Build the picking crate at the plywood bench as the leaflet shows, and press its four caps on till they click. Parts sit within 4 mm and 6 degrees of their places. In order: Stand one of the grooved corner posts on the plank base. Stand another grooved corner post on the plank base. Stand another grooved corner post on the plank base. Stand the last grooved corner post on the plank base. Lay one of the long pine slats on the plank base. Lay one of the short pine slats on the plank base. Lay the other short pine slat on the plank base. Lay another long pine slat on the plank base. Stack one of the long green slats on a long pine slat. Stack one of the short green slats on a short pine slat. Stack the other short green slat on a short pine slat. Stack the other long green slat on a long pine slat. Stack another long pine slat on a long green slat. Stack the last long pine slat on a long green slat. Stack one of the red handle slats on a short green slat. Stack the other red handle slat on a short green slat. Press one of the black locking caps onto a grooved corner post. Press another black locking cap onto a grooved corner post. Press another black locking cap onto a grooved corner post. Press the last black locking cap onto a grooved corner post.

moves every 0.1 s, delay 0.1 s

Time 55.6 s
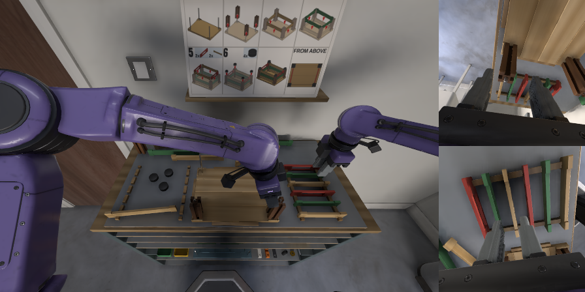C547 R586620328500600500499500400026e619545254 L531609301533594502495500600056e433532286

L459497519500487501500e467494491
L452497521500485501500e461495489
L445496524500484501500
L441495525500483501500
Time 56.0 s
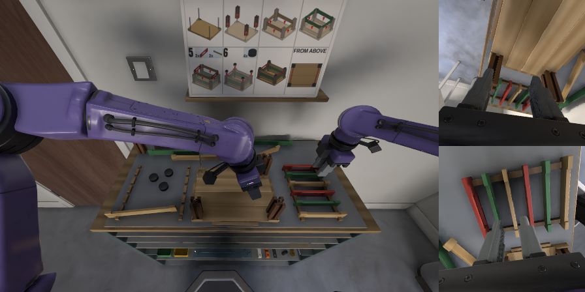C547 R586620328500600500499500400026e619545253 L518608307532594507480500598056e421530283

L440495526499482501500
L440496526499482502500
L440496526499482502500e462502480
L439495528499481502500e463504480
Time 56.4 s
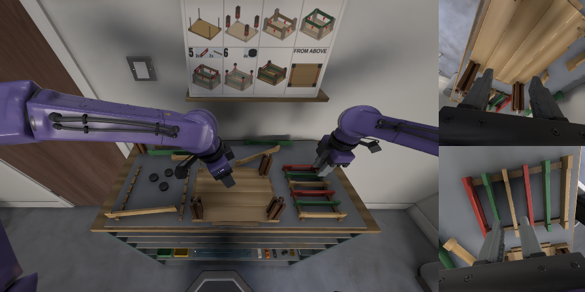C547 R586620328500600500499500400026e620545254 L498607316530595513460500592056e407529276

L439495529499481502500e465506480
L439495529499481502500e470505480
L440495529500481502500e473505481
L440495529500481502500
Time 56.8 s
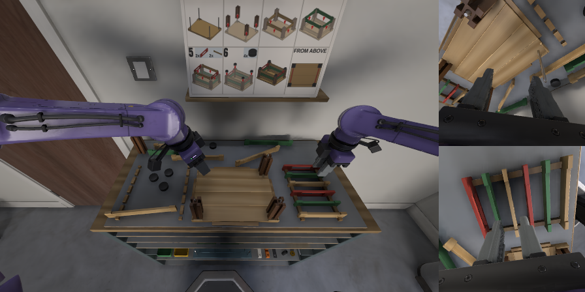C547 R586620328500600500499500400026e620545253 L478605325525595517442501581056e396531269

L439496529500481501504
L438497529499481501500
L438499529499481501497e482509488
L438499530499481502500e485509491
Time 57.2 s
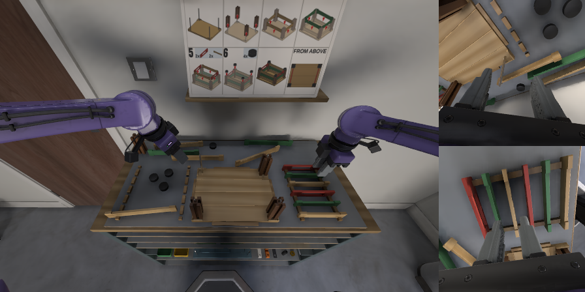C547 R586620328500600500499500400026e620545254 L457604335520595522425501567059e388534264

L439499531499481502500e489509494
L440499532499481502500e492507497
L441500533499480501500e495506500
L443501533499481501500e498505504
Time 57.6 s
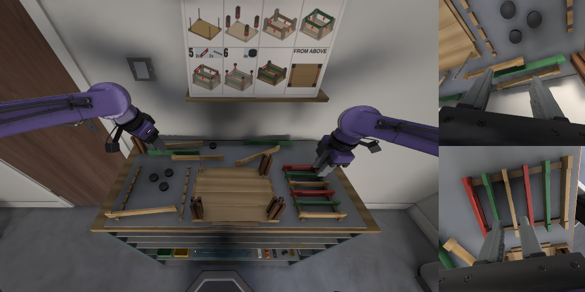C547 R586620328500600500499500400026e620545254 L437604345514596524413501549058e384537262

L446503533499482501500e501505507
L452504532500483501500e503505511
L457507531500484502500e506506514
L463510531500485501500
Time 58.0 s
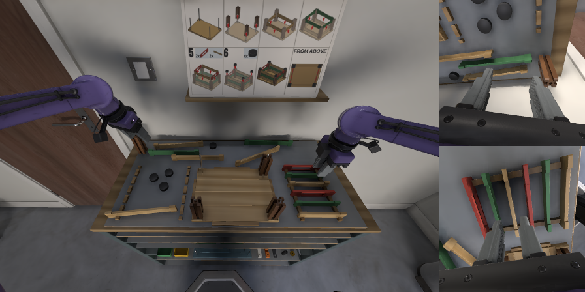C547 R586620328501600500499500400026e620545254 L420605356509596525405501530058e385539265

L466513532500486501500
L470515530500487501500
L474518528500489501500
L480522524500492501500
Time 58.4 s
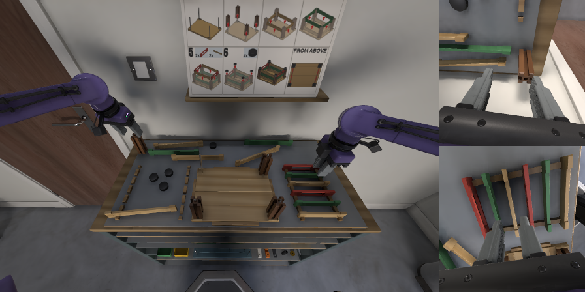C547 R586620328501600500499500400026e620545253 L409609366504597525401501514058e388541272

L486527521500494501500
L492531518
L496533515501498500500
L499534513501499500500
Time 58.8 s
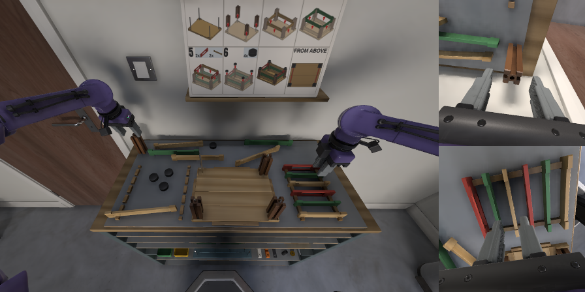C547 R586620328501600500499500400026e620545253 L404618373502597525400500507058e391546279

L500533511
L501529509
L501524506e502514509
L501518504
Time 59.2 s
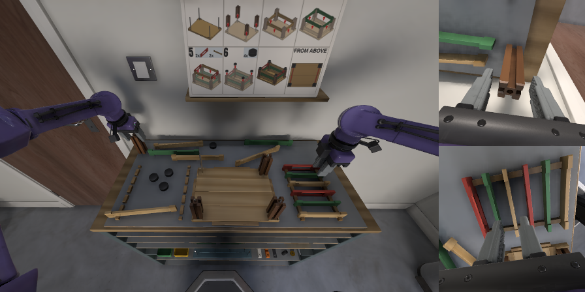C547 R586620328501600500499500400026e620545253 L404629376502597525400500507058e393551283

L500513502
hold
hold
hold
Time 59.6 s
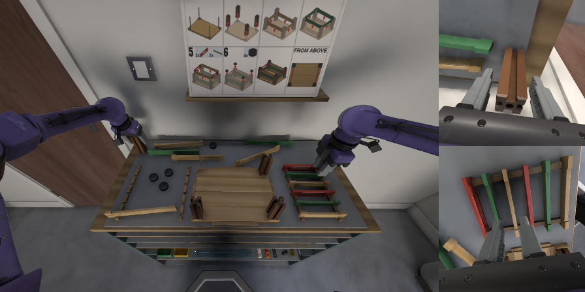C547 R586620328501600500499500400026e620545253 L404633377502597526400500507058e393553284

hold
L500500500500500500460
L500500500500500500460
L500500500500500500463
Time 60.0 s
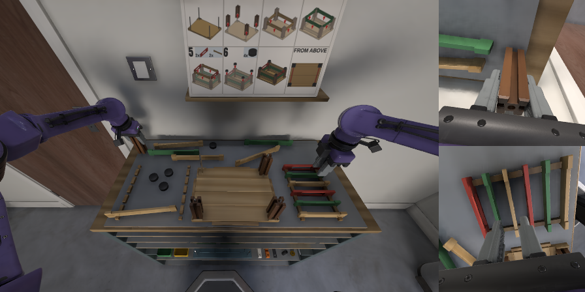C547 R586620328501600500499500400026e620545253 L404633377502597526400500507035e393553284

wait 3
L500497500
L501493500
L501487499
L502481498
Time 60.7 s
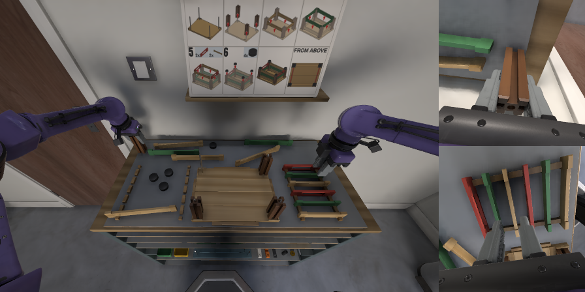C547 R586620328501600500499500400026e620545253 L404631377502597526400500507035e393552283

L504474497
L508468495
L514463491
L520460487e499478487
